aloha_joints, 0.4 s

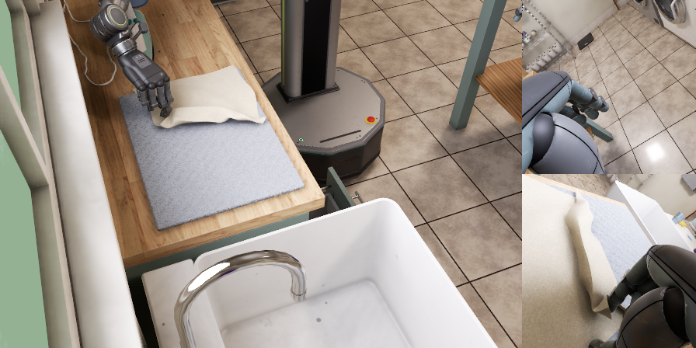R joints 6 60 59 101 -55 -77, 536 -738 899, 17 -6 -98, 83 54 11, 21, tips 18 28 148, 18 83 150, 7 52 88, -11 48 79, -26 47 71. L joints 32 13 96 9 -91 10, 729 265 1006, 0 0 -100, -100 0 0, 114, tips 18 13 147, 25 -124 148, 5 -124 149, -15 -125 145, -33 -123 122. Torso joints 869. Camera 1721 -848 1879, -64 21 -73, 34 94 -3
[0.564, 0.228, 1.684, 0.166, -1.580, 0.178, 1.00, 0.018, 0.013, 0.147, 0.025, -0.124, 0.148, 0.005, -0.124, 0.149, -0.015, -0.125, 0.145, -0.033, -0.123, 0.122, 0.100, 1.048, 1.025, 1.762, -0.956, -1.344, 0.18, 0.018, 0.028, 0.148, 0.018, 0.083, 0.150, 0.007, 0.052, 0.088, -0.011, 0.048, 0.079, -0.026, 0.047, 0.071, 0.869]

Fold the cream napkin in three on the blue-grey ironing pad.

[0.564, 0.228, 1.684, 0.166, -1.580, 0.178, 1.00, 0.018, 0.013, 0.147, 0.025, -0.124, 0.148, 0.005, -0.124, 0.149, -0.015, -0.125, 0.145, -0.033, -0.123, 0.122, 0.105, 1.042, 1.036, 1.745, -0.953, -1.328, 0.08, 0.018, 0.036, 0.148, 0.018, 0.074, 0.150, 0.007, 0.052, 0.089, -0.012, 0.048, 0.079, -0.025, 0.047, 0.071, 0.869]
